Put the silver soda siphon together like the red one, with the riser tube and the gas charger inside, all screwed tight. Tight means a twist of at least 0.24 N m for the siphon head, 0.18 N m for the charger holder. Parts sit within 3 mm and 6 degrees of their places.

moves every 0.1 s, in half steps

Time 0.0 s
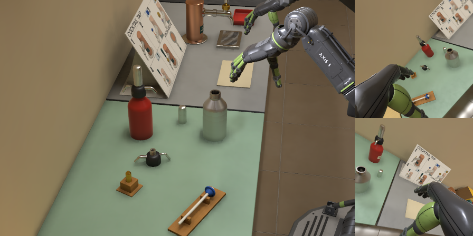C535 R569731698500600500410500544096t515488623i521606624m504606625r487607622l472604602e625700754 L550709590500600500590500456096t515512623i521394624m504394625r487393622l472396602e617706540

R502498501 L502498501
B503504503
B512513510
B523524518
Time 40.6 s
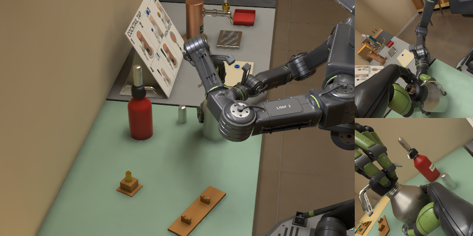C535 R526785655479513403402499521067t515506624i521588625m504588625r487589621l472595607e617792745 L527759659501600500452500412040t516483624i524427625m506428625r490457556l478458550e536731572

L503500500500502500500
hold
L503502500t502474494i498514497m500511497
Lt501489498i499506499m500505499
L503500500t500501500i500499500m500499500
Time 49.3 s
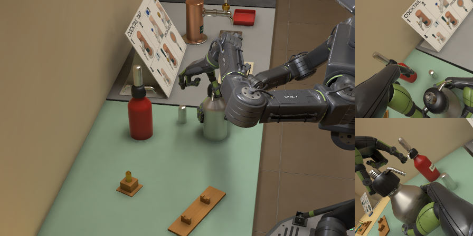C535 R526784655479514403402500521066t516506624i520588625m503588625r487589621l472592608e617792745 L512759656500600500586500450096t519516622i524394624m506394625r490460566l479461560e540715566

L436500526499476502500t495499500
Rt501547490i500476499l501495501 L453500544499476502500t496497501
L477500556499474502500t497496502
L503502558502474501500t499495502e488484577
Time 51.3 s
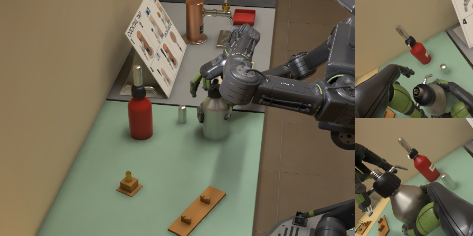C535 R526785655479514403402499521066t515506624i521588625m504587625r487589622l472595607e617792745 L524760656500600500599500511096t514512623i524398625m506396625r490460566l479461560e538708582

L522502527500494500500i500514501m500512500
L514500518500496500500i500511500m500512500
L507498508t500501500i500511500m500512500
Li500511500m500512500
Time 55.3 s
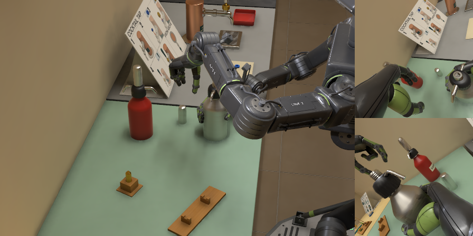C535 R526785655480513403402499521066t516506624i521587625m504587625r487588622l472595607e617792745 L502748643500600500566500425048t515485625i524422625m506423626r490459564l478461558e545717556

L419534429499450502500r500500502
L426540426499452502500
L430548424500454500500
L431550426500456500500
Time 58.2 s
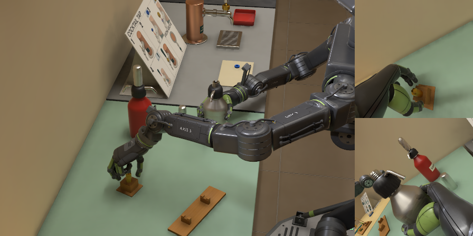C535 R526785655480513403402499521066t516506624i521587625m504587625r487589622l473595607e618792745 L457792592500600500600500510037t515480625i524427626m506428626r490459565l478461559e545732552

Lt500488500i500513500m500512500
Lt500488500i500512500m500512500
Rt501547490m500487497r501492499 Lt501492498i499504499m500504499
Lt500499500i500503500m500503500
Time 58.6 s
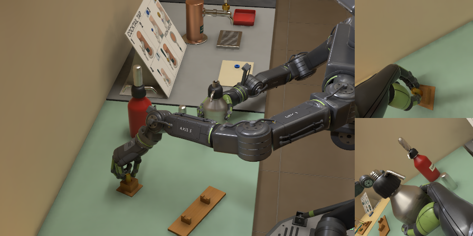C535 R526785655480513403402499521066t516506624i521587625m504587625r487589622l473595607e618792745 L457792592500600500600500510013t515467624i524439625m506439625r490459565l478461559e545732552

Lt500494498i499504499m500504498
Lt501481494i498512497m500512496r500500498l501500498
Lt504465483i497518492m499517491r500500497
Lt505461479i497519491m499519490l501500497
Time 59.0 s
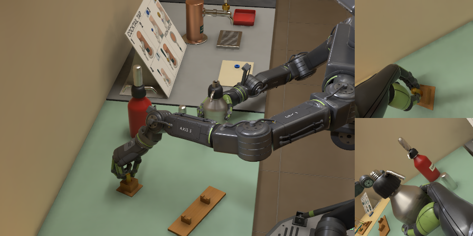C535 R526785655480513403402500521066t515506624i521587625m504587625r487589621l473595607e618792745 L457792592500600500600500510008t515465623i524443625m506441625r490459563l479461558e545732552

L502492501t504465483i497517493m499518491r500500497
L502478501t504470485i496514494m501517491r500500497l501500497
L502462501t502476489i496510496m503517492
L502448501t503481491i497507497m500519491r500500497l500499498
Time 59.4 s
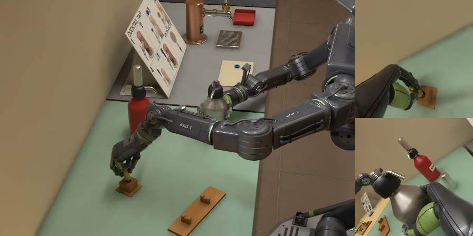C535 R526785655480513403402500521066t515506624i521587625m504587625r487589621l473595607e618792745 L457787592500600500600500510003t514460622i524447624m504436627r490460560l479461554e545731552

L502442501t504489496i499503499m501515494l500500498
L502446501t504495499i499499500m501512495r500499497l500500498
L503460502t504497499i499498501m500511495l500499498
L503480502t503497499i499497501
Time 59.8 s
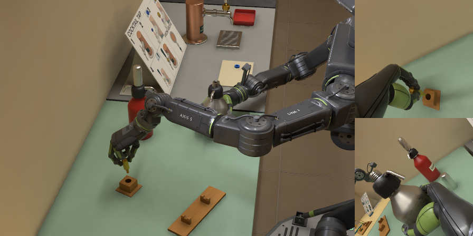C535 R526785655480513403402500521066t515506624i521587625m504587625r487589621l473595607e618792745 L457778592500600500600500510005t517462623i523447624m505436627r490459557l479460552e546728552

Li500497501m500511495r499499499
L502496501t501493497i500499500m500511495l500499499
L502496501t501489496i500501500m500512495r499499499
L511490509502506501500t500486495i499504499r500499499
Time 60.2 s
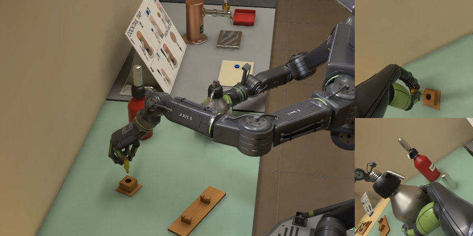C535 R526785655480513403402500521066t515506624i521587625m504587625r488589621l473595607e618792745 L457777592500600500600500509006t519463623i523445624m505439626r490458556l478459551e545728552

L530476526502518501500t499484494i499505498m500511495
L548460543499528502500e515482481
L559448554499538502500t499486495
L569442561500544500500t499484494i499505498m500512495
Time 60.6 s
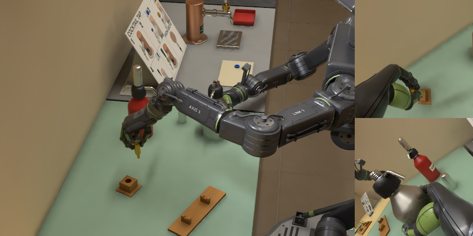C535 R526785655480513403402500521066t515506624i521587625m504587625r488589621l473595607e618791745 L467769602499600500599501485005t519462623i523445624m505439626r490457556l478459551e549725548

L575438566500548500500t499482493i499506498m500513495
L580436573500552500500t499480491i499507497m500514494
L580436573500554500500t499481492i499506498m501514494
L580436576500556500500t498483493e502478504
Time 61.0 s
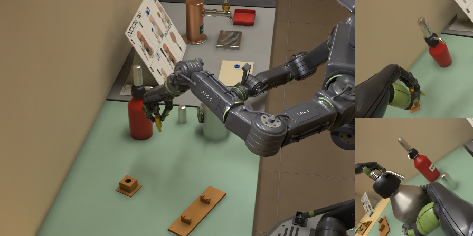C535 R526785655480513403402499521066t515506624i521587625m504587625r488589621l473595607e618791745 L484755618498600500586502449003t519460622i524446624m505438626r490457556l478459551e551722545

L582436580503556500500t498485494i499504499
L585438579503554500500t497486495i499502499m500514494
L586442575500556500500t497488496i499501500m500513495
L589446575500558500500t497490496i499500500m500512495
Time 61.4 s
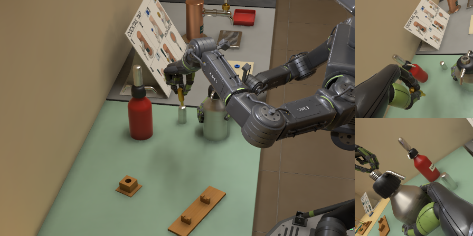C535 R526785655480513403402499521066t515506624i521587625m504587625r488589621l473595607e617792745 L502743634497600501557502418004t518461623i523446624m505437627r490457556l478459551e550718549

L588448576503558500500t497492497m501511495e481478534
L589452578503558500500t497494498m501510496e478478541
L589460578501558498500e475482549
L584474571501554498500i500499500e475492549
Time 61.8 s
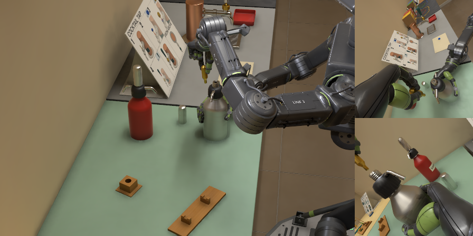C535 R526785655480513403402500521066t515506624i521587625m504587625r488589621l473595607e618791745 L521734651498600503517503401005t517462623i523446624m506438627r490457556l478459551e545713557

L565492553501542498500e480498538
L541510535501530498500
Rt502547490i501477498r500492500l500497501 L522524517501516498500t497494498m499509496
L511526509501506498500t497495498m499508496
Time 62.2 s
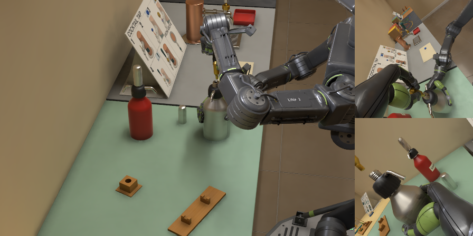C535 R526785655480513403402500521066t515506624i521587625m504587625r487589621l473594607e617791745 L529737658500600504498504400006t517463624i523445624m506438627r490457556l478459551e542714563

L506514502m500508497
Ri500478499l500492503 Lt500496499m500507498
Lt500495498i500501500r500500501l500500501
L502498501t500494498m500507497
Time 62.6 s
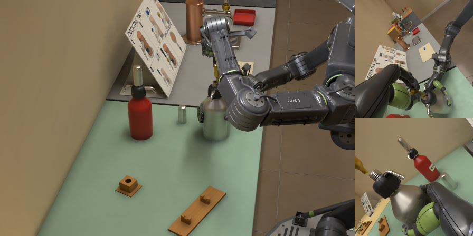C535 R526785655480513403402499521066t516506624i522587625m504587625r487589621l472594608e618791745 L529738658500600504497504400007t518464624i523445624m505439627r490457556l478459551e542715563

Rt502547490l500497501 L500500503500500503500m500506497
L501502506502500507500
L502504507502500507500
Lt499492497
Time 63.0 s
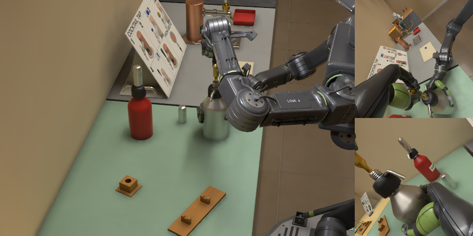C535 R526785655480513403402499521066t516506624i522587625m504587625r487588621l472594607e617791745 L528739659496600505497505400007t518464624i523446624m506439626r490457557l478459552e542716563

Lt499489496i500502499m500507497r500500499
Lm500508497l500500499
Lr500499499
Lt499489496m500510496
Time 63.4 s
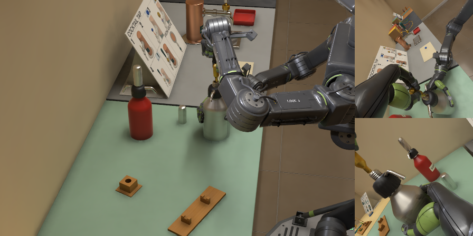C535 R526785655480513403402499521066t516506624i522587625m504587625r487588621l472594607e618791745 L528739659496600505497505400005t518463623i523447624m506438626r490457556l478459551e542716563

L500496503
Rt501547490l501496502 L498496503
L500496503
hold
Rl501493502
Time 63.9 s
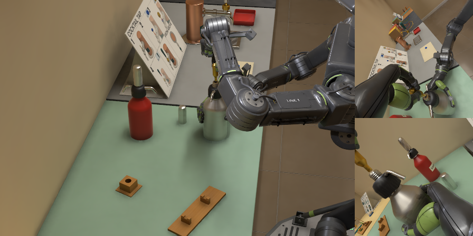C535 R526785655480513403402499521066t515506624i522587625m504587625r487589622l473593608e618791745 L528739659496600505497505400005t518462623i523446624m506438626r490457556l478459551e541716563

hold
L502500501t499489496i499500500
L501506498
L501510498
L501506498
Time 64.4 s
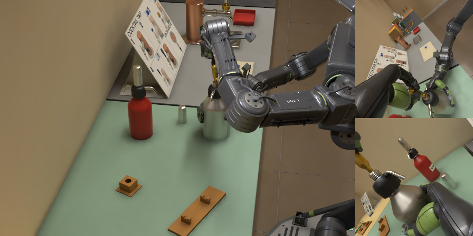C535 R526785655480513403402499521066t516506624i522587625m504587625r487589622l473592608e618791745 L528741659496600505497505400005t518462623i523446624m506438626r490457556l478459551e541716563

hold
hold
L504506501
L504514501
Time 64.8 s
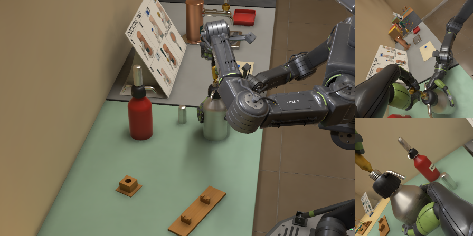C535 R526785655480513403402499521066t516506624i522587625m504587625r487589622l473592608e618791745 L528742659496600505497505400005t518462623i523446624m506438626r490457556l478459551e541717563

L504510501
hold
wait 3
Lt499494498m500506498
Lt500501500m500501500
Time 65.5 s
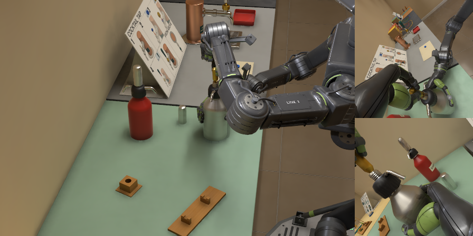C535 R526785655480513403402499521066t516506624i522587625m504587625r487589622l473592608e618791745 L528743659496600505497505400005t518462623i523446624m506438627r490457556l478459551e541718562

Lt500502500i500498500m500498500
Lt500504500i500495500m500496499
Rt502547490i499477499r501492500l499494502 Lt499511501i501486501m500490499r500501502l500500501
Lt498517501i501483501m500487499r500500504l501503503
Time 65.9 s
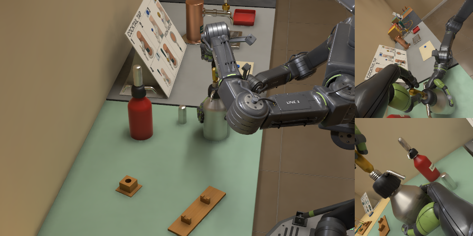C535 R526785655480513403402499521066t516506624i521587625m504587625r487589622l473592608e618791745 L528743659496600505497505400021t518470623i523437625m506431626r490457557l478459551e541718562

L503498500t498513501i501486501m500491499r500501504l501502505
Lt498507501m500497500r500503504l501501503
Lr500503504l501500502
Lt499501500r500501504l500499503
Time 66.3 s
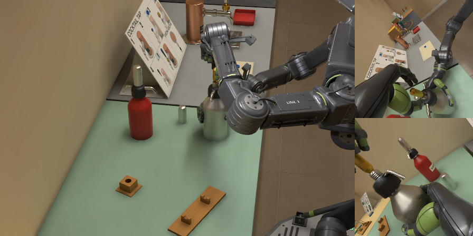C535 R526785655480513403402499521066t516506624i521587625m504587625r487589622l472592608e618791745 L528743659496600505497505400039t516480625i524426625m506425626r490460562l479461556e541718562

L502486501r500500504
L500462500i500499500r500500502l500500503
L493444505500506500500t500508500i500491500m501492499r500500502e499472517
L483436515497514500500
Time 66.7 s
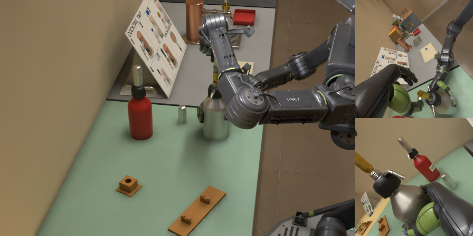C535 R526785655479513403402499521066t516506624i521587625m504587625r487589622l472592608e618791745 L526735660497600505494505400047t515484624i524422625m506421625r490460566l478461559e541714564

L464448530492526501500
L444474545487540500500m500498500
L438506553486544502500
L445550551489540501500
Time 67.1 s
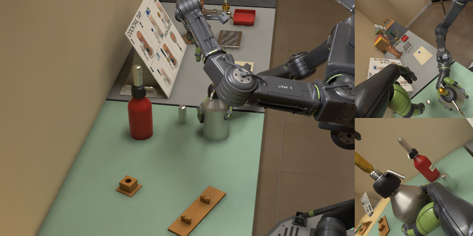C535 R526785655480513403402499521066t516506624i521587625m504587625r487589622l472592608e618791745 L514732669497600497466496406056t515488624i524418625m507417625r490460566l478461559e536711585

L455586541490534503500
L464604530492526504500e489540560
Rl501495502 L470604522493522505500e494540543
L475604519495520503500e496544540
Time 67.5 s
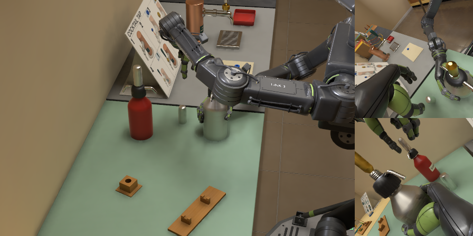C535 R526785655480513403402499521066t516506624i521587625m504587625r488589622l472593608e618791745 L506755675494600492448490415056t515488624i524418625m507417625r490460566l478461559e534720599

L481606518495518503500
Rl501498501 L482600516496516502500
L485588513498514503500
L488570509498510503500
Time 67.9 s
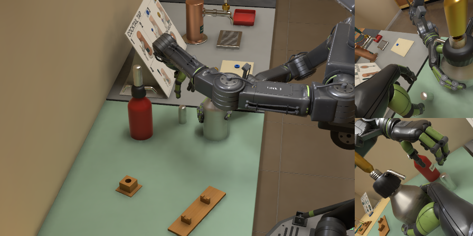C535 R526785655480513403402499521066t516506624i521587625m504587625r488588622l473594607e618792745 L502776679492599490438487422056t515488624i524418625m507417625r490460566l478461559e533730608

L491550505498506503500
L498524503499504502500
hold
hold
hold
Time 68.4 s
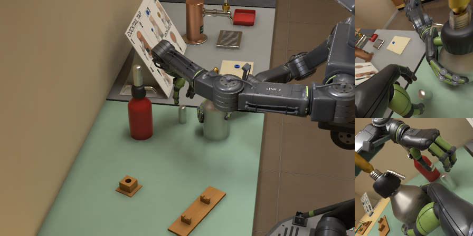C535 R526785655480513403402499521066t516506624i521587625m504587625r488588622l473594607e618792745 L501781680491599489436486424056t515488624i524418625m507417625r490460566l478461559e534734611

hold
hold
L502498497
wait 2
L500516500
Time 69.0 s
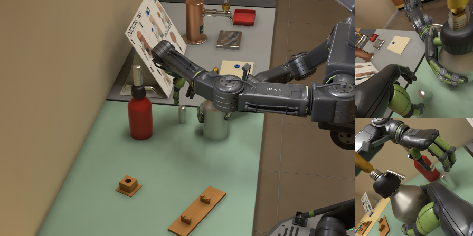C535 R526785655480513403402499521066t516506624i521587625m504587625r488588622l473594607e618792745 L501781679491599489436486424056t515488624i524418625m507417625r490460566l478461559e534734611

L502534501
L502540501
L502538501
L503530500e501510506
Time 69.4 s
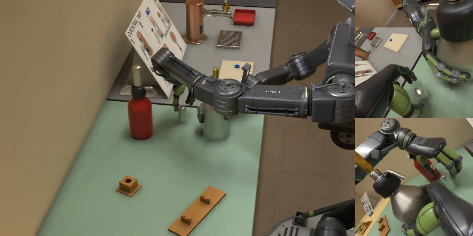C535 R526785655480513403402499521066t516506624i521587625m504587625r488588622l473594607e618792745 L500789680491599489436486424056t515488624i524418625m507417625r490460566l478461559e534738612

L504522498
L502508497
L501502498
Rt500547490
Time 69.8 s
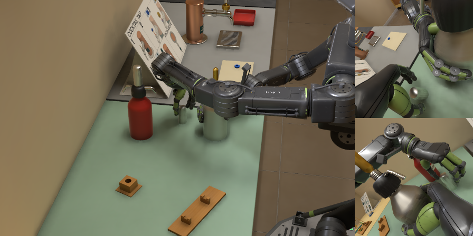C535 R526785655480513403402499521066t516506624i521587625m504587625r488588622l473594607e618792745 L500793680491599489437486424056t515488624i524418625m507417625r490460566l478461559e534739612

Lt500487500i500512500m500512500
hold
Lt500488500i500512500m500512500
Lt500490500i500511500m500511500
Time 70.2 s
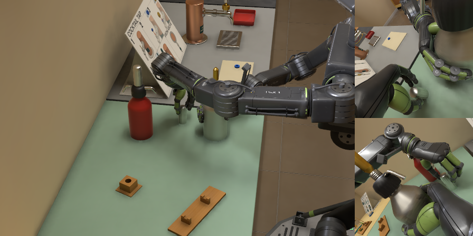C535 R526785655480513403402499521066t516506624i521587625m504587625r488589622l473595607e618792745 L500793680491599489436486424033t515477625i524429625m507429625r490460566l478461559e534739612

Lt500496499i500502500m500502499
Lt501481494i499509497m499509496r500500498l500500499
Lt504466485i497517494m499516493r500500497l501500497
Lt505459479i497524491m499521491
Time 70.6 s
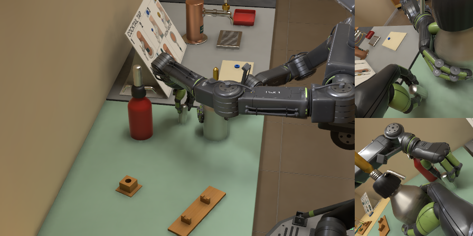C535 R526785655480513403402499521066t516506624i521587625m504587625r488589622l473595607e618792745 L500793680491599489436486424020t515469623i524433625m506435624r490460564l479461558e534739612

L503484500t505461480r500500497
L503462500i496524491m499520491r500500497l500500498
L503444500t505463481i495523491l500500498
L503438500t505466484i496521493m499518492r500500497l500499498
